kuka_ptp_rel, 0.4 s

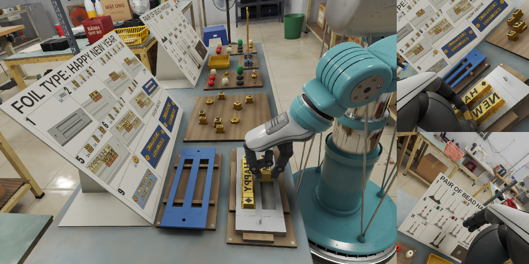R joints 41 8 -35 118 8 -114 38, 464 -89 320, 0 0 -100, 100 0 0, 96, tips 15 -12 123, 21 106 124, 4 106 125. L joints -32 10 36 108 -141 49 161, 222 470 34, -1 -1 -100, -96 -27 1, 5, tips 16 -32 124, 16 -61 125, 7 -45 64. Torso joints 426. Base. Camera 170 821 379, 38 -73 -56, -92 -38 -13

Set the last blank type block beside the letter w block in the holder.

L: PTP_REL {A1 0.36, A2 -0.07, A3 -0.23, A4 -0.55, A5 -0.19, A6 -0.28, A7 -0.18}
L: GRIP(0.0)
